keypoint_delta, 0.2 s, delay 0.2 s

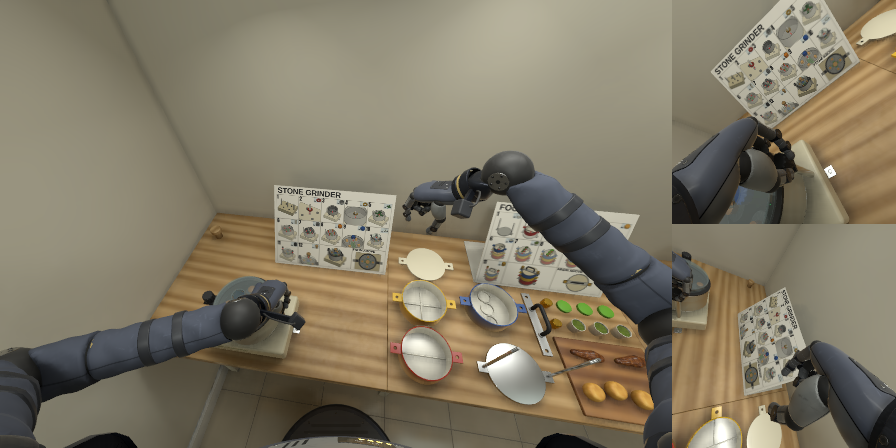R 199 453 403, 0 100 0, -71 0 70, 27, tips 14 18 124, 15 75 126, 6 44 74, -10 40 66, -22 39 60. L -147 656 278, 0 100 0, -14 0 -99, 1, tips 11 -34 125, 24 -56 124, 7 -45 70, -10 -42 62, -22 -40 56. Base. Head 0 49. Camera 830, 0 75 66, 100 0 0

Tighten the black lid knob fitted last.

R498501502504499496498499502t499499500i500500500m500500500r500500500l500500499 L497501504498500496499500505t487500499i508492501m500500499r500500500l500500500 B500500500 E499500
